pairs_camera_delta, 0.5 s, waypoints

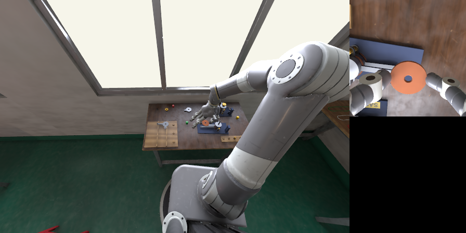R 226 40 840, -2 63 78, -100 6 -7, 48, tips 0 -35 175, 30 96 176, 0 36 177, -30 100 175. Base. Camera 1596, 0 -59 -81

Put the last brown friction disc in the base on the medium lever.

position x=+122 y=-20 z=+25 rotation rx=+3.5 ry=+1.2 rz=-0.6 grip=-14 thumb thumb_x=+0 thumb_y=+11 thumb_z=-3 index index_x=+0 index_y=+0 index_z=+0 middle middle_x=+0 middle_y=-17 middle_z=-4 ring ring_x=+0 ring_y=+0 ring_z=+0 | base forward=+0 left=+0 turn_left=+0.0
